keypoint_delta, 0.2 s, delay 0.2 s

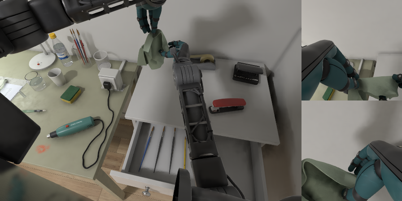R 38 453 589, -63 34 70, 74 0 67, 39, tips 15 20 124, 21 74 125, 4 75 125, -12 72 122. L -15 357 582, -1 100 0, 47 0 -88, 0, tips 15 -37 126, 21 -50 126, 4 -51 126, -13 -47 122. Base. Camera 1523, -4 80 59, 100 5 0

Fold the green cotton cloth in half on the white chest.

R505500504518500515481500483t501516497i500489499m500492499r500494500 L500500500t502480493i499509496m500505497r500500500 B500500500
